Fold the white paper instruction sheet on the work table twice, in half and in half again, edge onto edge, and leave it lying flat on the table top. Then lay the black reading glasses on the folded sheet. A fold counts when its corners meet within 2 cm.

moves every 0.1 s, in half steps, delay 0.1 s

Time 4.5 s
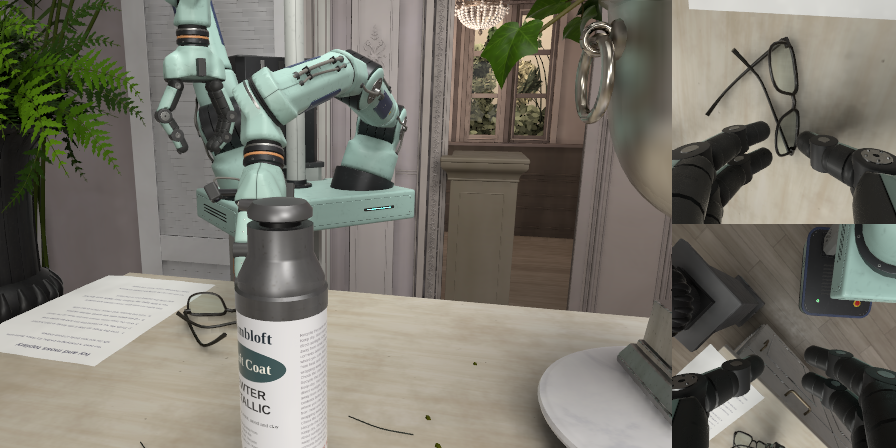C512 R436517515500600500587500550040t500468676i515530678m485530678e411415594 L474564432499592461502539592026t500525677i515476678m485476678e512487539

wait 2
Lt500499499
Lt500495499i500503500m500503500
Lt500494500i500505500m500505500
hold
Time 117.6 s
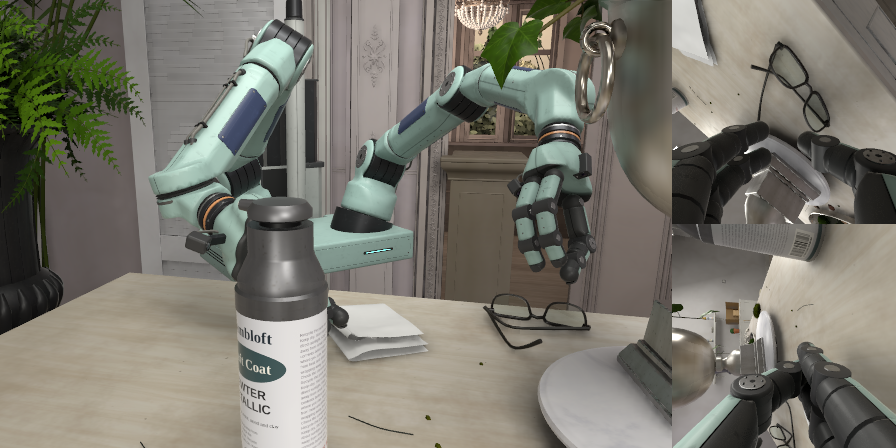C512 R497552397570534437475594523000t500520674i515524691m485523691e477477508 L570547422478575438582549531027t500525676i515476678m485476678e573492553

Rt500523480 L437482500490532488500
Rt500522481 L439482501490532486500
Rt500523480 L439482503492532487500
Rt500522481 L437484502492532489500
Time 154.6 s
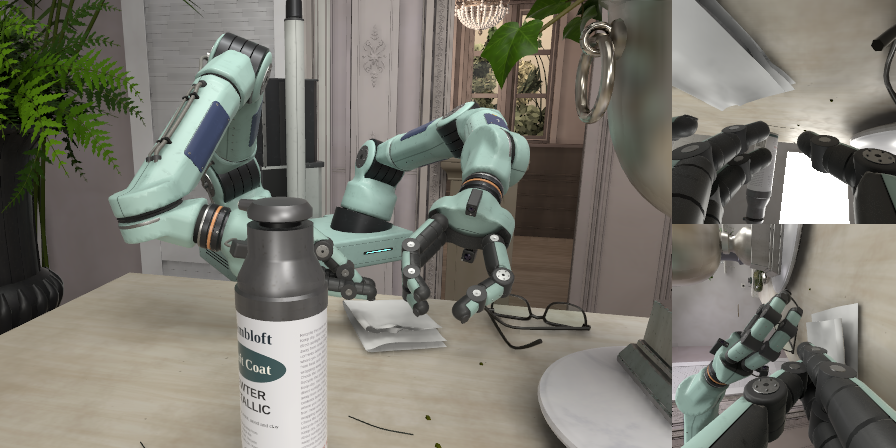C512 R507551418596528499472596501000t500524675i515524691m485525691e457489492 L533556405459554427591517462027t500525677i515476678m485476678e572512544

R485502453499488506500t500520482m500493499
R486502457499490504500t500519482i500491499
R492502474500494502500t500526476m500494499
Rt500525476m500495499
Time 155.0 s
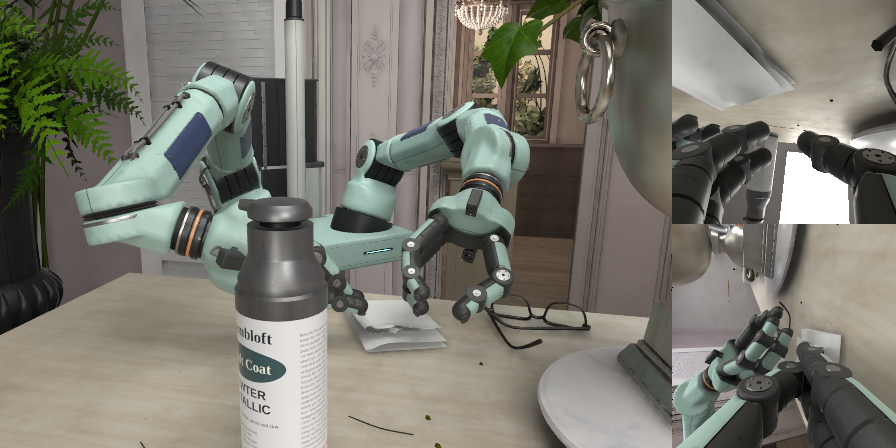C512 R503552408594533508467595498000t500522674i515522691m485524691e451500486 L533556405459554427591517462027t500525677i515476678m485476678e572512544

Ri500493499
Rt500524479 L500500502
Rt500521480
Rt500523478 L500500500
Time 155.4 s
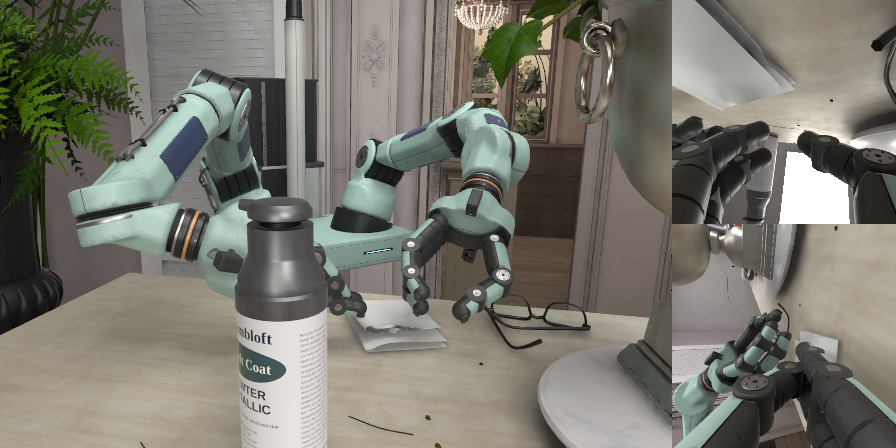C512 R503552408594532508468595498000t500521674i515522691m485524691e451500486 L533557405459554427591517462027t500525677i515476678m485476678e572512544

R498502500499500504500t500521480
R497510495504498515500t500522479
R495518493508498526500t500522480
R497524493508498528500t500523479
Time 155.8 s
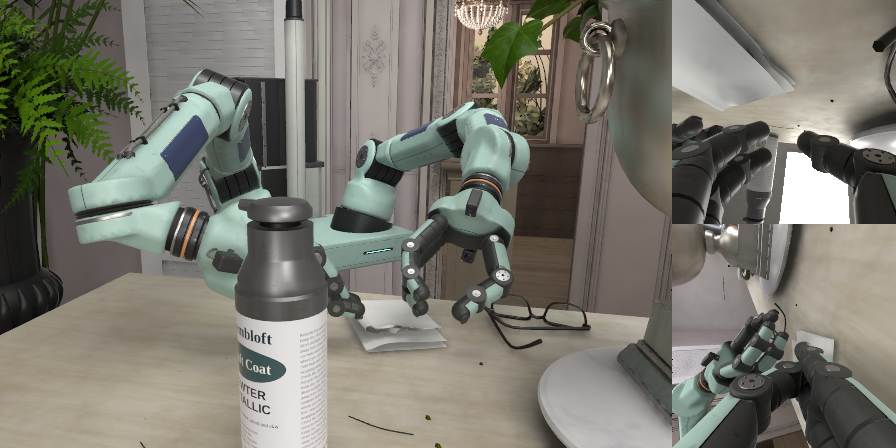C512 R503554408592539509461592499000t500520674i515521691m485523691e452501485 L533556405459554427591517462027t500525677i515476678m485476678e572512544

R503524496504496527500t500522479m500497500
R507526497500496526500
R508524499499498522500
R504514501498500514500t500523479
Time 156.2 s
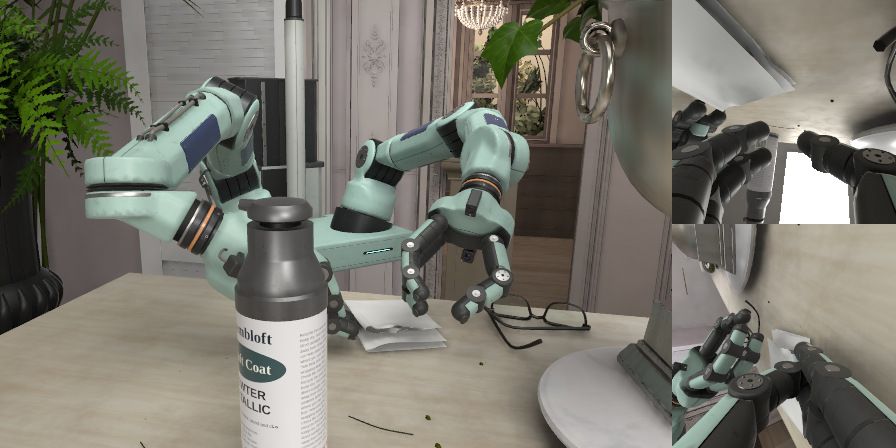C512 R503560407581557512443582500000t500520673i515520691m485522691e457503485 L533557405459554427591517462027t500525677i515476678m485476678e572512544

Rt500522480
Rt500523479
Rt500522480
R502500500500500502500t500523480
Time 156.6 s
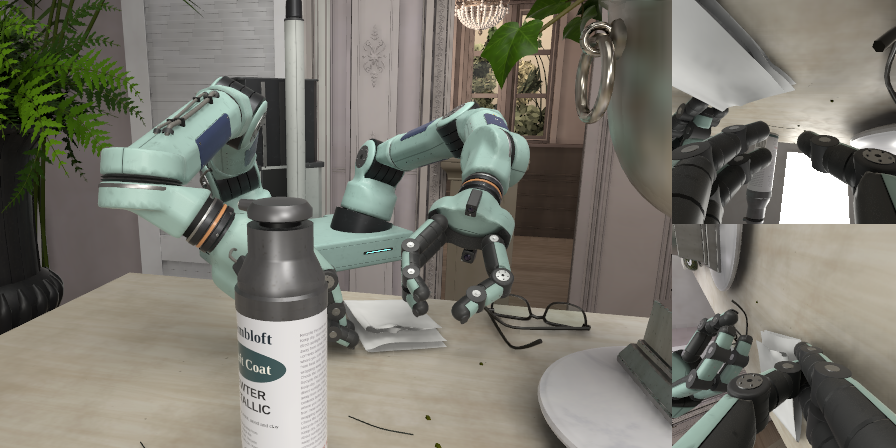C512 R503561407580559512441580499000t500520673i515520691m485522691e458503485 L533557405459554427591517462027t500525677i515476678m485476678e572512544

R514502498498498514500
R523504497497496520500
R516504499498496500500
R498504500502498476500
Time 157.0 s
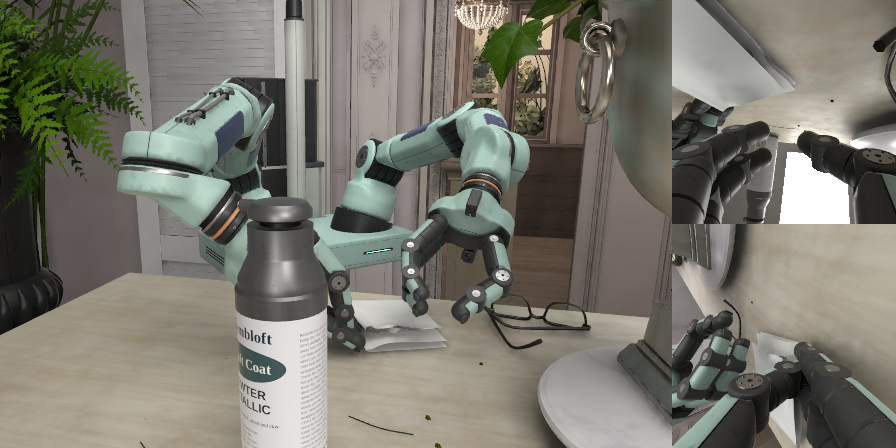C512 R507562407576564513436577497000t500520673i515520691m485522691e460504485 L533556405459554427591517462027t500525677i515476678m485476678e572512544

R486506498506500462500t500523481m500497500
R490504498507500459500t500524482i500494499m500496499
R494504499507500459500t500524483i500493499
R494504499506500464500t500524483m500495499
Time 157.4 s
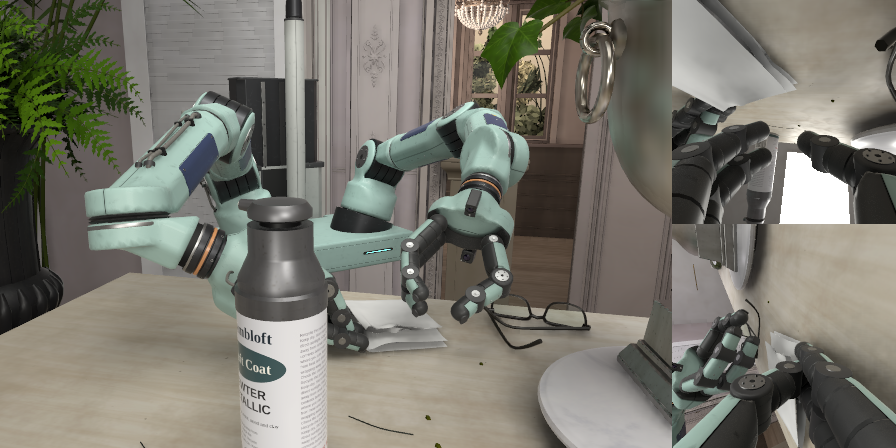C512 R505562406590540515460591500000t500522674i515522691m485522691e451511481 L533556405459554427591517462027t500525677i515476678m485476678e572512544

R494502499503500478500t500523484i500491498
Rt500525482
Rt500526481i500489498m500494499
Ri500491499m500494499
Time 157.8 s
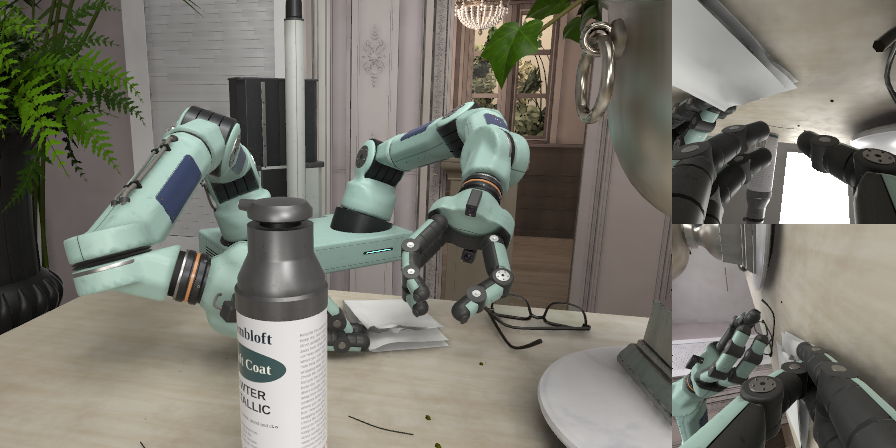C512 R504562406594531516468595502000t500525674i515524691m485525691e447514480 L533556405459554427591517462027t500525677i515476678m485476678e572512544

Rt500523482m500490499
Rt500521483i500494499m500488499
Rt500521484i500490499m500490499
Rt500522483i500489499
